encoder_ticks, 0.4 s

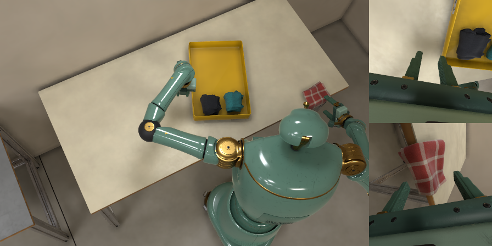R joints -13 42 5 121 71 -39 -102, 463 -298 835, 77 43 -47, 41 23 88, 88. L joints 94 81 -81 112 128 -114 69, 421 422 962, 0 0 -100, 0 -100 0, 33. Torso joints 280. Base. Camera -406 437 2679, 37 -2 -93, 4 -100 3
1905,2529,2101,3421,2851,1600,885,88,3117,2968,1122,3320,3504,752,2828,33,280,0,0,2048

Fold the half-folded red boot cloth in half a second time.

1825,2555,2156,3451,2891,1632,851,88,3116,2967,1122,3320,3502,753,2828,33,281,0,0,2048
